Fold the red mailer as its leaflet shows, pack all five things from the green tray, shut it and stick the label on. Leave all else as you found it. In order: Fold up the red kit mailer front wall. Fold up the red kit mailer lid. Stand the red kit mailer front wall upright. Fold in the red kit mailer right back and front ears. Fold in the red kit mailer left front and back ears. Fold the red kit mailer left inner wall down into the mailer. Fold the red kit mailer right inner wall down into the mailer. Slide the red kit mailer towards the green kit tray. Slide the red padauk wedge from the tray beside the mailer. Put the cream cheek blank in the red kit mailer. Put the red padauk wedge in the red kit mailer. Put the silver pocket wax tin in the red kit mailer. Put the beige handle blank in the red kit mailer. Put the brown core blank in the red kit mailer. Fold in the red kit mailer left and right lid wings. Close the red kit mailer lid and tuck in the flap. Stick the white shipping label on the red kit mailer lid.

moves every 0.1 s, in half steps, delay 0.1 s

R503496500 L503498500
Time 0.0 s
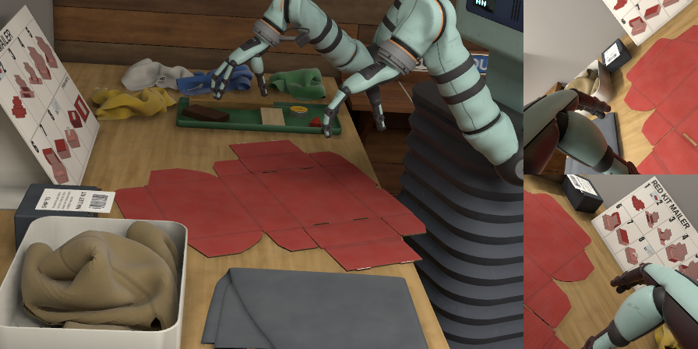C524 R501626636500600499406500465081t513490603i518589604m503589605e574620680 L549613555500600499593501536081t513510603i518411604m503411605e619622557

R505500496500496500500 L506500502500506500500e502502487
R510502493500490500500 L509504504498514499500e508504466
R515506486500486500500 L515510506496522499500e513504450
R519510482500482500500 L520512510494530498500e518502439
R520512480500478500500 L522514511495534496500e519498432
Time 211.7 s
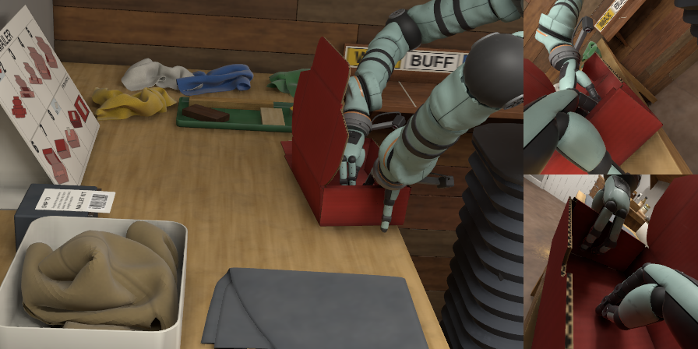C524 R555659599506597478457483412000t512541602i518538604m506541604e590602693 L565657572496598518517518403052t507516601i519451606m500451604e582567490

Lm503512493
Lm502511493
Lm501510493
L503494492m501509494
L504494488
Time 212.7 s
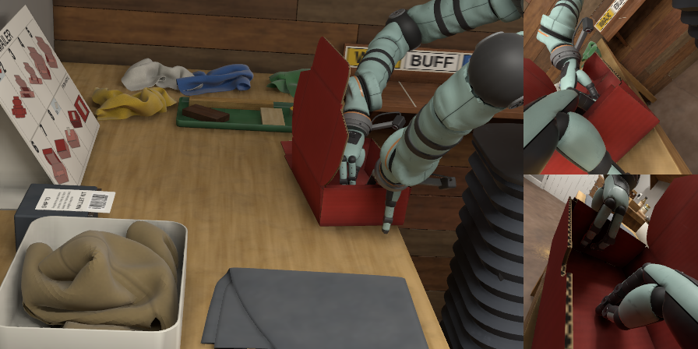C524 R555659599506598478457483411000t512541602i518538604m506541604e590602693 L566656570496598518517518403052t507516601i519452606m501451603e583566489

hold
Lm502510495
Li499508497
Lm503511495
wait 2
L501498496m503511494
L501502496m503511493
L502504494
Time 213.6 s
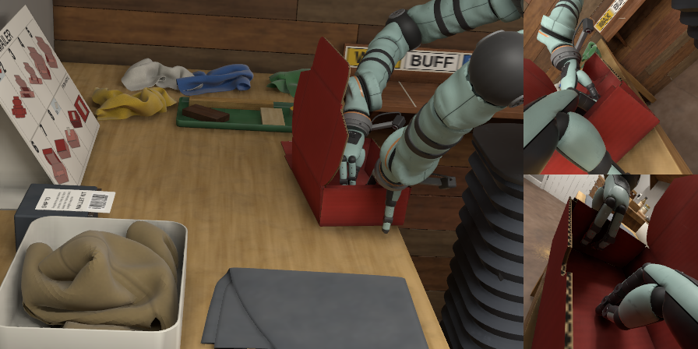C524 R555659599506597478457483412000t512541602i518538604m506541604e590602693 L566656569496598518517518403052t507516601i519452606m501451604e583566489

L502506494m502509494
L502506494m502509495
L502508494m502508496
L502508494m501507498
L502508494m500506499
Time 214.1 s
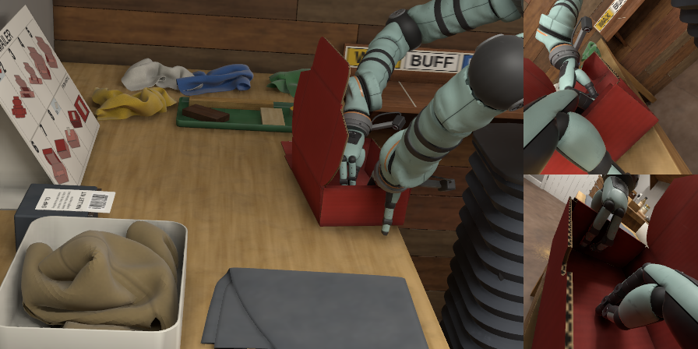C524 R555659599505597478457483412000t512541602i518538604m506541604e590602693 L566657570495598518517519403051t507516601i519453605m502452602e583567489

Lm500505501
Lm500504501
Lm500503500
Lm501502499
Lm502502497
Lm502500497
Lm502499497
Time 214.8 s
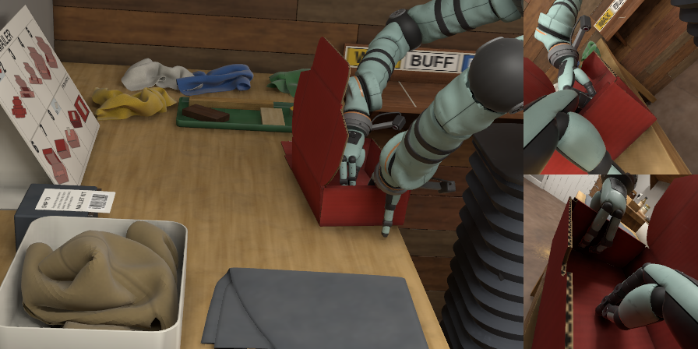C524 R555659599505597478457483412000t512541602i518538604m506541604e590602693 L566658570496598518517519403052t507516601i519452605m500451604e583568489

Lm501501497
Lm500503498
L501504496m499504500
L501506496m499506501
L501508496m501508500
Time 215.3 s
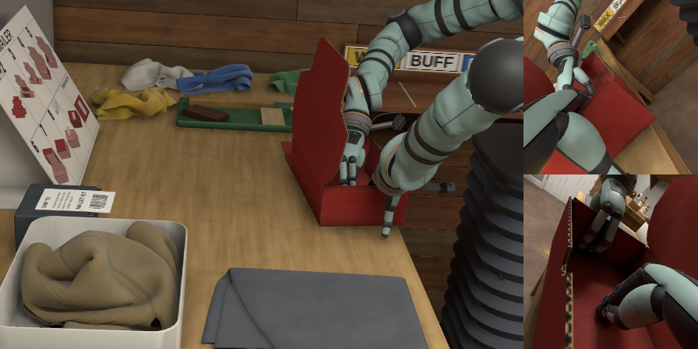C524 R555659599505598478457483412000t512541602i518538604m506541604e590602693 L566658569496598518517519403052t507516601i519452606m501450602e583568489

L501508496m501508500
L501508496
L502510494m502507498
L502510494m502506496
L501510496m502502497
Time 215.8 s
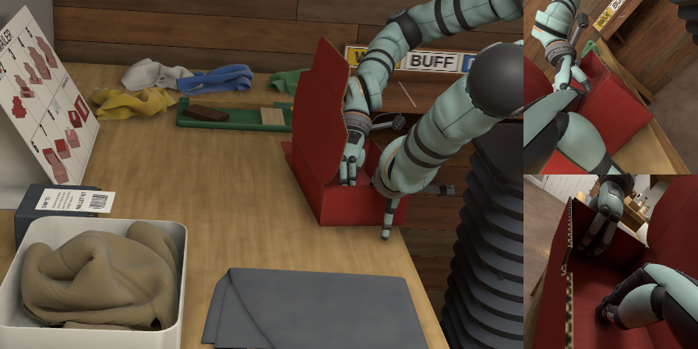C524 R555659599505597478457483412000t512541602i518538604m506541604e590602693 L566660569496598518517519403051t507516601i519452606m500452605e583569489

Lm502500498
L502508494t500498501m502499498
Lt500498501m502500498
Lt500497501m501501498
Lm499502498
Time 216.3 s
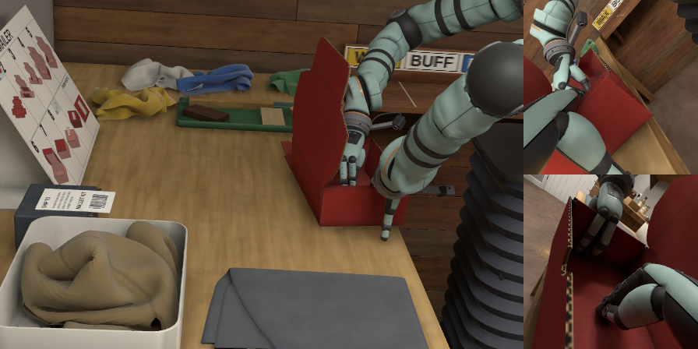C524 R555659599505597478457483412000t512541602i518538604m506541604e590602693 L566660569496598517517518403052t507515601i519452606m502450603e583569490

Lt500499500m498504499
L501508496t499499499m499505500
hold
hold
L501504496t499498501m501501500
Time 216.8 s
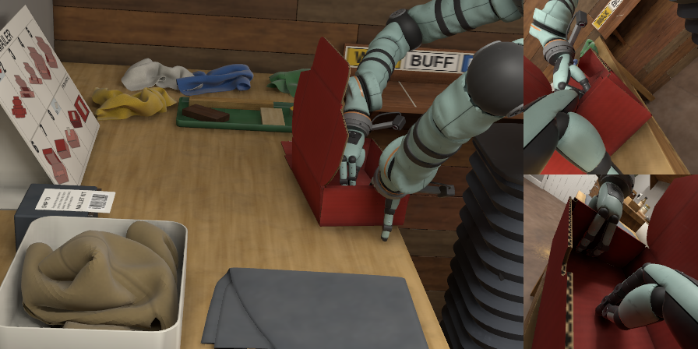C524 R555659599505597478457483412000t512541602i518538604m506541604e590602693 L566660569496598517517518403052t507516599i519452606m500451603e583569490

L501500496
L501496498m502502499
L502492501m501503499
L500488503m501504498
L499486504m500504498
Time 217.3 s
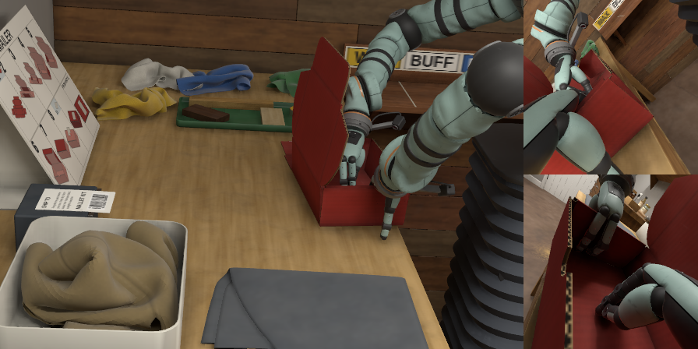C524 R555659599506598479457483411000t512541602i518538604m506541604e590602693 L566659570496598518517518403050t506514601i519452606m502451604e583569489

L501484506m499504498
L500486507m499502499
L500486507m499500500
L498486509m499498501
L500490507m500497501
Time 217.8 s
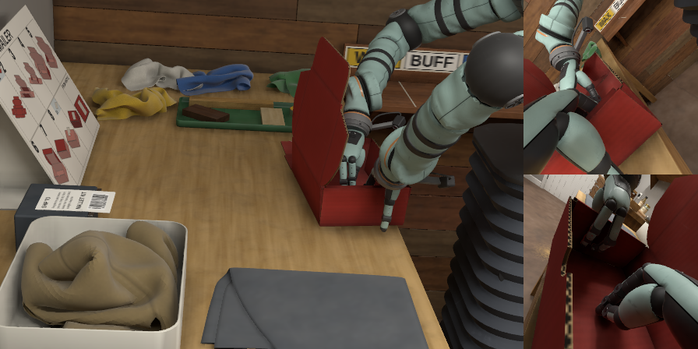C524 R555659599505598479457483411000t512541602i518538604m506541604e590602693 L566656571496598518517518403046t506514601i518457604m501454602e582566490

L500494507
L499496504
Lm501500501
Lm502500501
Lm502500501
Lm502500501
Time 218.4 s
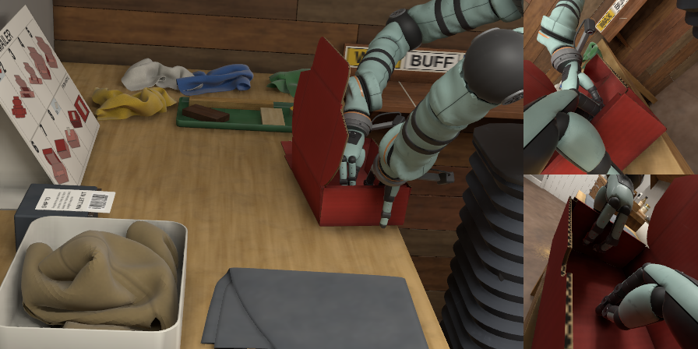C524 R555659599505598479457483412000t512541602i518538604m506541604e590602693 L565655572496598518517518403046t506514601i518459603m502451604e582565491

hold
hold
L499498502
hold
L500498503
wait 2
L500496500t507485504i500499502m500504500
R502512504
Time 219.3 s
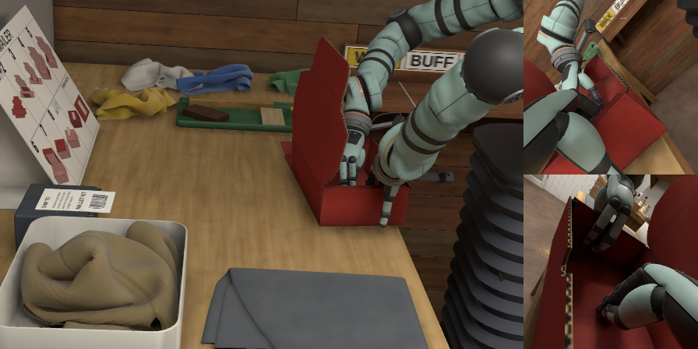C524 R555659599505598479457483412000t512541602i518538604m506541604e590602693 L565655572496598518517518403046t506514601i518459603m504451605e582565491

R502510504 L500494497m500504500
R501508506 L501492496t502493500m500505500
L501490496t500495500
R502506507 L502490497t500495500
R502504504 L502492497t500493500m500500499
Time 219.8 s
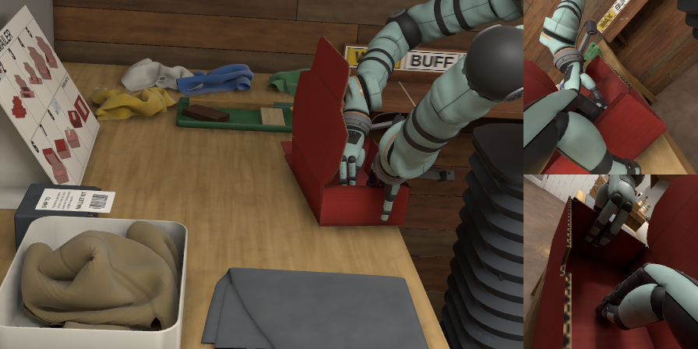C524 R555659599506598479457483411000t512541602i518538604m506541604e590602693 L565654571496598518517518403027t513497604i518457606m503457606e582564490

L502492497t500492500m500501499
R503502502 L502492497t500490500m500501499
L502492497t500490500
Lt500491500
Lt500492500
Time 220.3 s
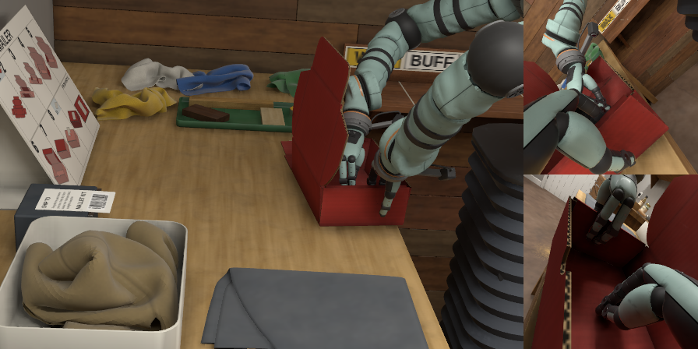C524 R555659599506598479456484411000t512541602i518538604m506541604e590602693 L565653571496598518517518403018t513485605i518455606m503455606e583563490

Lt500493500
Lt500493500
Lt500494500
Lt500494500
Lt500493498i499507498m500504498
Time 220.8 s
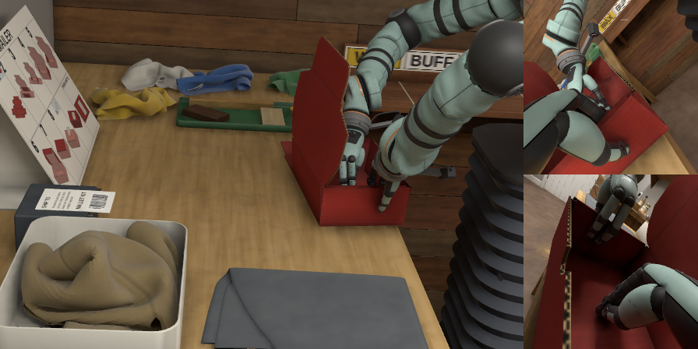C524 R555659599506598479456484411000t512541602i518538604m506541604e590602693 L565652571496598518517518403008t513475605i518455606m503455606e583562490

Lt501483494i498514494m501508496
Lt503473487i497521489m501512493
Lt504472486i497523488m501513493
Li498522488
R505500504501502498500 L498496499500502500500
R506500505501506498500 L494496501500504500500t503473487
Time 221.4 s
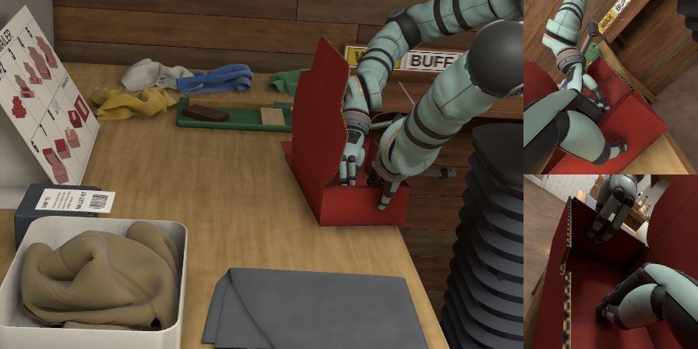C524 R555659599506598479456484411000t512541602i518538604m506541604e590602693 L565653570496598518517518403004t513472604i518456606m503456606e583562490

R505500504500508500500 L493496500500508500500
R506500502500510500500 L491496498500510500500
R504500501500512500500 L490498497499512502500
R503500500500512500500 L490498497499512502500
R504500501500512500500 L490496497500512500500
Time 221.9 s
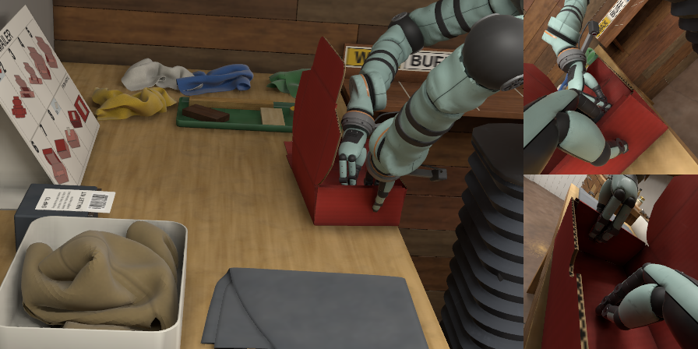C524 R556659600504598479449484415000t512541602i518538604m506540604e593604694 L563653570497598518509518402003t513473604i517457606m504456606e581561492

R503500500500514500500 L487496498500514500500
R503500500500514500500 L488498499500514500500e492502511
R503500500500512500500 L490498497500512500500
R503500500500512500500 L490496497500512500500
R503500500500512500500 L488498499500510500500
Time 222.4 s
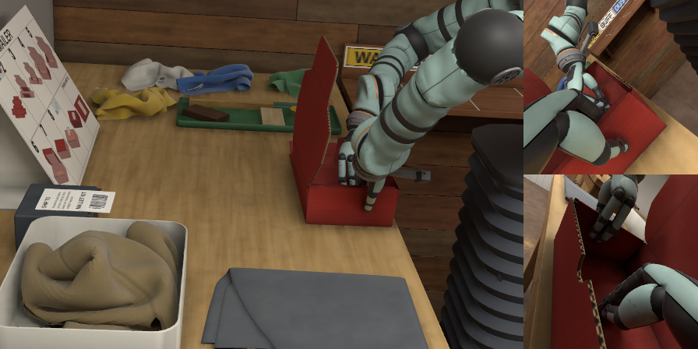C524 R556659600502598479440484422000t512541602i518538604m506540604e596610694 L559653569499598518497518402003t514473604i517457606m504457605e579560495

R504500501500510500500 L492498501500508500500t502472487m500510494
L496496502500506500500
R503500500500502500500
hold
hold
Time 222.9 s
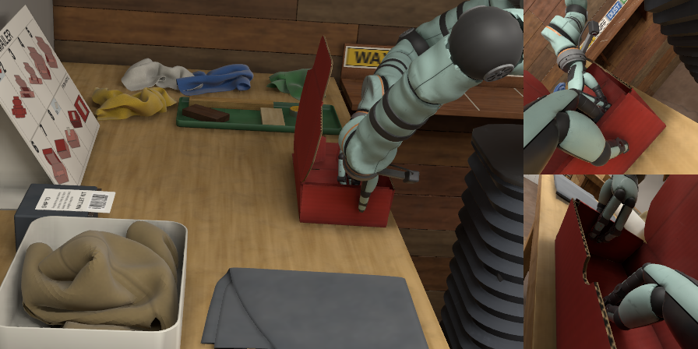C524 R556659600500598479434484426000t512541602i518538604m506540604e598612694 L557653569501598518491518402003t513473604i517457606m501458605e578560497

R506494505500500497500
R511490508500498493500
R516488512501494488500
R516490515501494486500
R515494516500494483500
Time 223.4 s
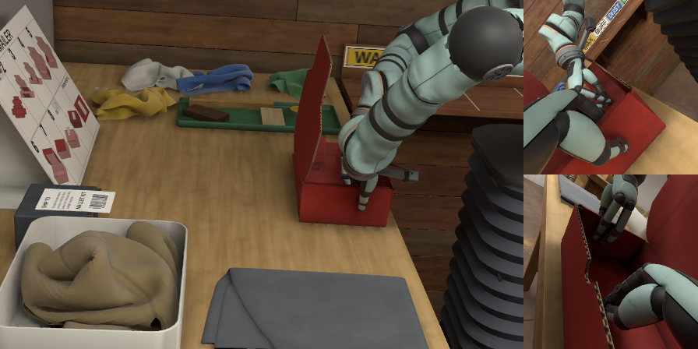C524 R558657602507598480435489424000t512541602i518538604m506540604e597610696 L557653569501598518491518402003t513473604i517457606m501457605e578560497

R517498518502492481500e483464510
R515498516502492484500 L501498498t501472487m503509495
R515496516502494484500
R516496515500494483500
R514498515500494483500
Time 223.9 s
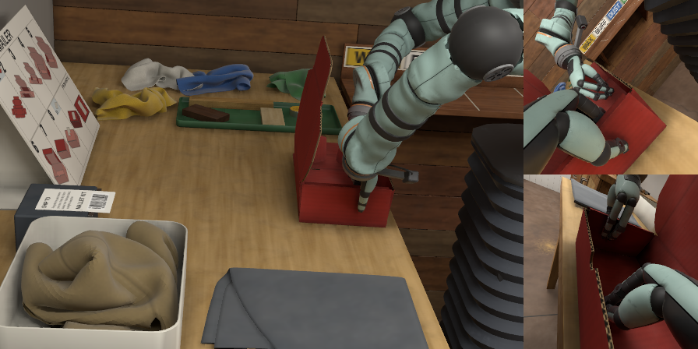C524 R563657607524595482439500421000t512541602i518538604m506540604e594602699 L557653569501598518491518402003t513473604i517457606m504457605e578560497

R509498512502494487500
R508498506502496491500
R508496503
R509496502500504500500 L500496500
R512498501500506500500 L499496502
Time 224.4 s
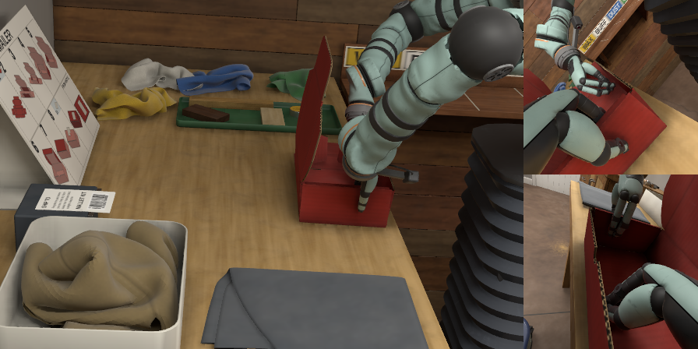C524 R565657609532593483442505419000t512541602i518538604m506540604e593598700 L557653569501598518491518402003t513473604i517457606m505457605e578560497

R513498500500506500500
R513496500500506500500 L500498500
R513496500500506500500m499490495 L498498499
R513498500500508500500m498491495
R514498501500508500500m500490495 L500496500
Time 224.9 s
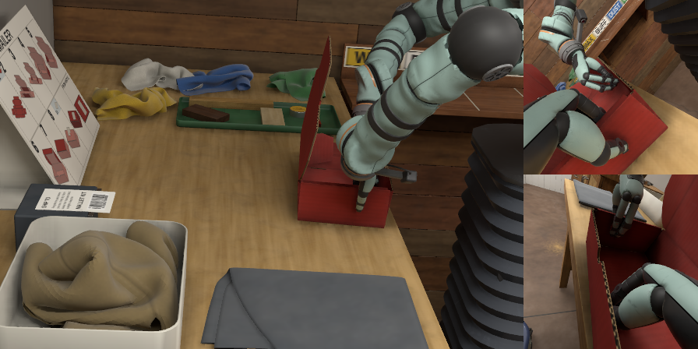C524 R568657609531593481437505423000t511541602i517538604m504540604e595600701 L556653569501598518491518402003t513473604i517457606m505456606e578560497

R512498501 L499496502
R507498500500502500500
R506498499 L500496500
hold
Li498520489
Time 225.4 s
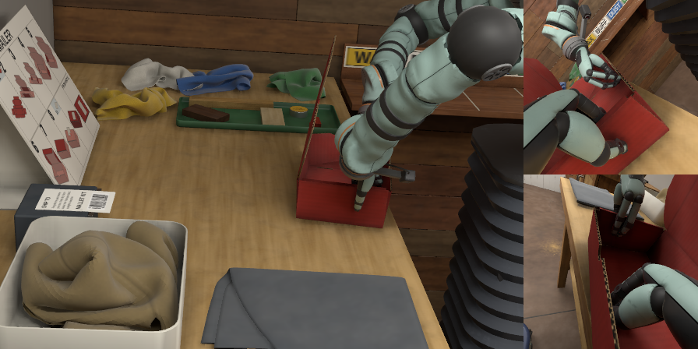C524 R570657609531593480434505425000t511541602i517537604m503539604e597601702 L556652569501598518491518402004t512472604i517457605m505456606e578560497

hold
Rt505518490i498488493m502495496
hold
Rt505522487i498485491m501493495 L503496500
L504496498
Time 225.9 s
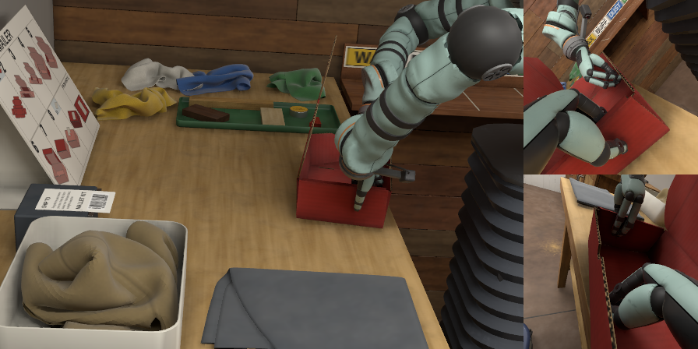C524 R570657609531593480434505425000t512541602i518537604m505540604e597601702 L556652569501598518491518402003t512473604i518457605m505456606e578560497

Lt503472487i497519490m500511493
hold
Rm501492496
Lm497513492
R498488503t505517490i498489494m501495497 Lt501485495i498510496m497507496
